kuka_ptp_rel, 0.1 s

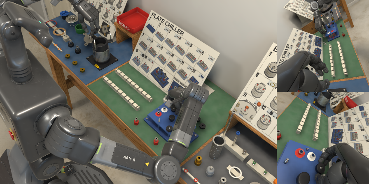R joints 55 40 -41 86 85 -80 -45, 521 -191 75, 0 0 -100, 25 97 0, 28, tips 16 26 124, 24 68 125, 7 69 125, -10 40 66, -22 39 60. L joints 93 73 -67 111 115 -77 -26, 403 265 264, 0 0 -100, -39 92 0, 14, tips 15 -32 124, 24 -61 126, 6 -61 125, -10 -40 66, -22 -40 59. Torso joints 252. Base. Camera -105 -747 1103, 41 53 -75, 79 -61 0

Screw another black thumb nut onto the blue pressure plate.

R: PTP_REL {A1 2.77, A2 -2.56, A3 -1.48, A4 -5.55, A5 2.33, A6 -5.79, A7 -10.54}
R: GRIP(28.6)
